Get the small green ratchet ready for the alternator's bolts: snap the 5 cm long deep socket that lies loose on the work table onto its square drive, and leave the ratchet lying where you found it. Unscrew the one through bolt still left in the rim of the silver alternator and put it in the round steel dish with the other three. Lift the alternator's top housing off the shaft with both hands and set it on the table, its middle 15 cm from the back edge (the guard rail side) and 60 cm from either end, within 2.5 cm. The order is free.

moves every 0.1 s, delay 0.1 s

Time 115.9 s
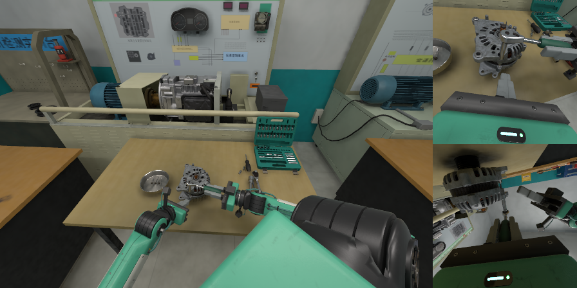C538 R487644360404499526474500404021e616623295 L468660353535557574590500457000e416646226

R502498510500481499500
R502498511500481499500e492478544
R501498511500481500500e487485539
R500499511500481500500
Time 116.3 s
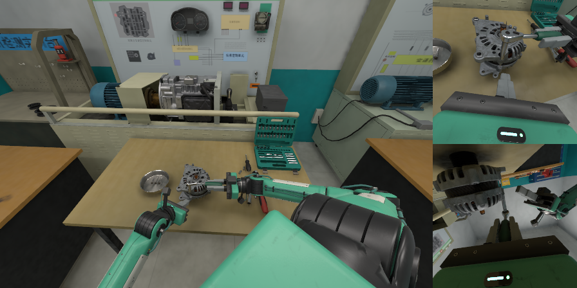C538 R488644366400500494506500400021e614609321 L468660352535557574590500457000e416646226

R499498510500481499500
R498498510500482499500
R497499510500482500500
R496499509500481500500
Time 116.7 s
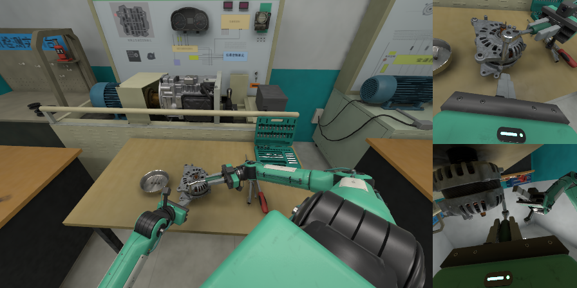C538 R487644371405500469531500405021e607607332 L468660352535557574590500457000e416646226

R495499509500481500500
R493499508500482500500
R492498507500482500500
R491498507500481500500
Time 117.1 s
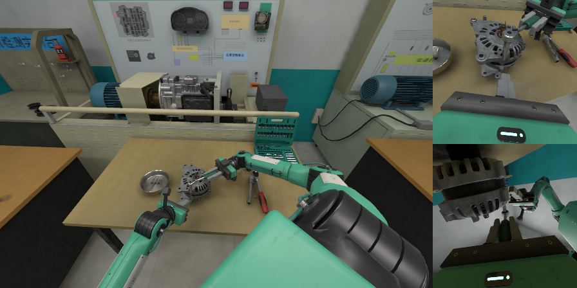C538 R485644376418500442558500418021e592612341 L468660352535557574591500457000e416646226

R491498505500482500500
R494498502500489500500
R497498498500497501500
hold
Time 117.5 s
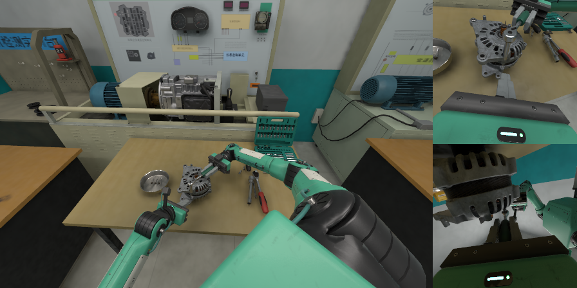C538 R483644378432501426574499432021e576614349 L468660352535557574591500457000e416646225

hold
hold
hold
hold
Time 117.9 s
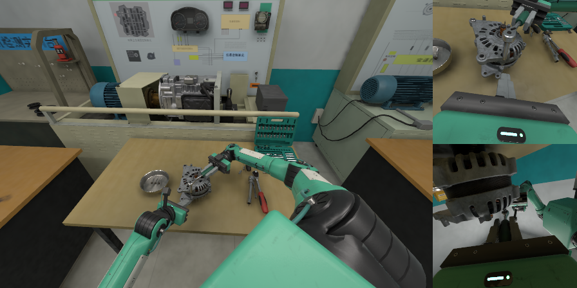C538 R483644378432501427573500432021e576615349 L468660352535557574590500457000e416646226

R502499493499508501500
R505500490500515501500
R508499488500518500500
R507499488500517500500
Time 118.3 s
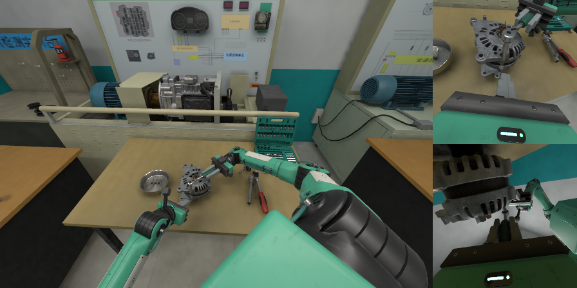C538 R484644377422500438562500422021e584614345 L468660352535557574590500457000e416646226

R505499489500517500500
R504499489500517500500
R504499488500517500500
R504499488500517500500
